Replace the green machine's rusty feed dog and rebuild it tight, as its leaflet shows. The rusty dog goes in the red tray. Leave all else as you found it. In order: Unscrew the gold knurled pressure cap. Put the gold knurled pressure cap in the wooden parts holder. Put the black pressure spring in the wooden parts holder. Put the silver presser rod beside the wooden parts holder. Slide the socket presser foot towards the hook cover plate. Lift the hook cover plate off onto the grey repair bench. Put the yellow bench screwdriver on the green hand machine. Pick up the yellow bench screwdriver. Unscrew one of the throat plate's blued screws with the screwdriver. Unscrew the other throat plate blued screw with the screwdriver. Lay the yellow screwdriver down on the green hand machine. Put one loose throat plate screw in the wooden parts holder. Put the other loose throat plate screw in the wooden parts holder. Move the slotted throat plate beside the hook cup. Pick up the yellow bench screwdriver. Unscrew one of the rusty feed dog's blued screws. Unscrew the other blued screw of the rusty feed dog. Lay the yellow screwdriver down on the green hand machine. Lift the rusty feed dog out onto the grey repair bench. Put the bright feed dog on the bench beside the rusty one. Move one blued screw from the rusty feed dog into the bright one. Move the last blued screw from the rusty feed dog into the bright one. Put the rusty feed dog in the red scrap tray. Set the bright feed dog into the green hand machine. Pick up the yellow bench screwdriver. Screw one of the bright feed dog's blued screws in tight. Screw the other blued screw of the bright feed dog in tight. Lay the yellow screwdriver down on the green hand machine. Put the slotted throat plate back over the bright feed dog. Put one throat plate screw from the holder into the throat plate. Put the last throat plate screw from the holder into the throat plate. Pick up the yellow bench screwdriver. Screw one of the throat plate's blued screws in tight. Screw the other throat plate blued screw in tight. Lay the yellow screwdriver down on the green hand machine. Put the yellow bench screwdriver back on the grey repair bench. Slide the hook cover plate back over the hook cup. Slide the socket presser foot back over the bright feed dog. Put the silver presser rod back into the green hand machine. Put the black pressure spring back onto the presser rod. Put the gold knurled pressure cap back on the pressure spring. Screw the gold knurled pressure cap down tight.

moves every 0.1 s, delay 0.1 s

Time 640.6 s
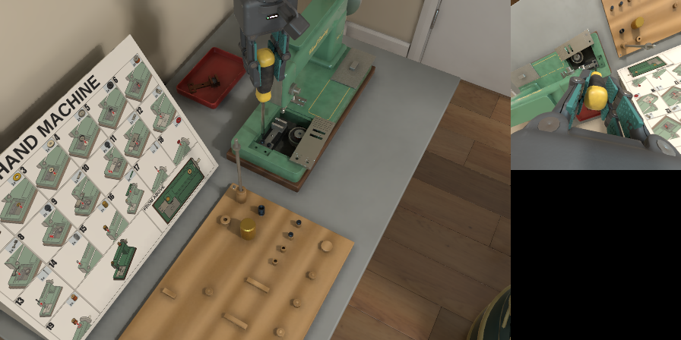C555 R502647410500600500410500457027e611586461

R500500499500490500500
R500499500500496500500
hold
hold
R501501499500503500500
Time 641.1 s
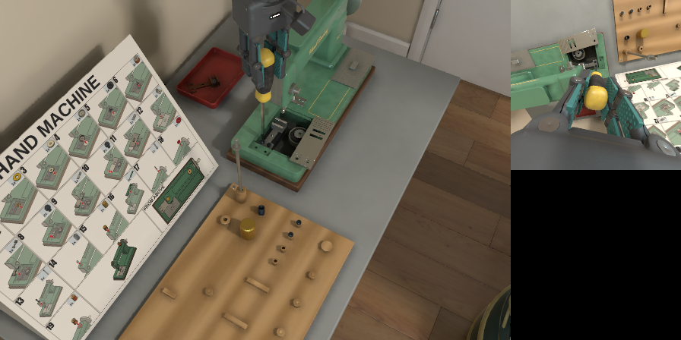C555 R502647410500600500414500449027e611586461

R502502498500506500500
R501502498
R500502499500503500500
R500502500500510500500
R500502499500520500500
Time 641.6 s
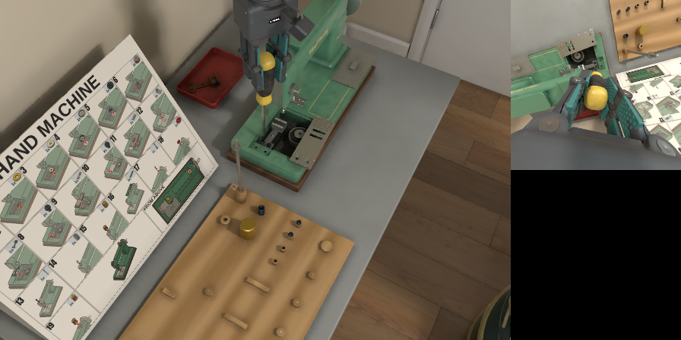C555 R502648410500600500408500460027e611586461

R500502499500534500500e501490494
R500502499500546499500
R500502499500551499500
R499502499500552499500
R499502500500552499500
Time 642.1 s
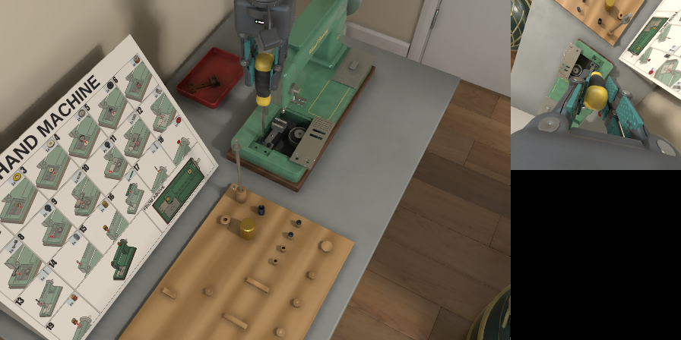C555 R502648409499600500409499542027e612580457

R499502500500551499500
R499502500500552499500
R499502500501552499500e501486487
R500502501501552499500
R500502501501553499500
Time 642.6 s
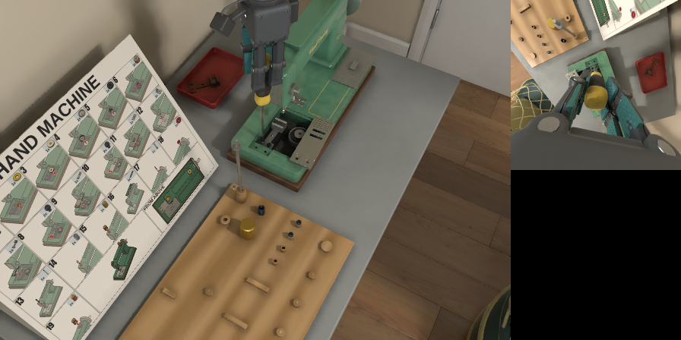C555 R501648410499600500487500599027e613573452

R501502502501553499500
R501503502501554499500e502485484
R502503502501555499500
R502503501501554498500
R502502501501551498500
